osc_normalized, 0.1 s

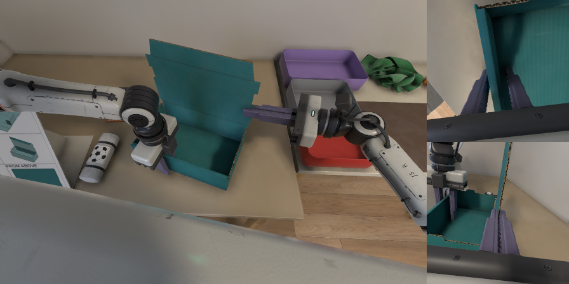R 491 -6 154, 16 97 -17, 99 -16 2, 2. L 350 196 18, 1 0 -100, 99 -16 1, 30. Base. Head 12 58. Camera 137 14 543, 52 11 -85, 21 -98 0

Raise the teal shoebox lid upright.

[0.000, 0.000, 0.000, 0.000, 0.000, 0.000, 1.00, 0.004, 0.002, 0.060, 0.000, 0.000, 0.000, 0.53, 0.000, 0.000, 0.000, 0.000, 0.000]
